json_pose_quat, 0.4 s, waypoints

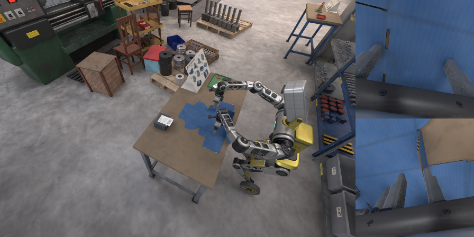R 578 -53 88, -1 16 -99, 2 -99 -16, 30. L 494 118 15, 1 0 -100, 4 -100 0, 104. Base. Camera 469 918 1081, 27 -54 -79, -88 -47 2
{"right": {"position": [0.578, -0.053, 0.088], "rotation": [0.082, -0.997, -0.010, 0.004], "gripper": 0.030}, "left": {"position": [0.494, 0.118, 0.015], "rotation": [0.000, 1.000, 0.018, 0.005], "gripper": 0.104}, "base": [0.000, 0.000, 0.000]}

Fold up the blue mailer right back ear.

{"right": {"position": [0.592, -0.006, 0.042], "rotation": [0.113, -0.994, -0.014, 0.001]}, "left": {"position": [0.494, 0.118, 0.000], "rotation": [-0.002, 1.000, 0.013, -0.001]}}
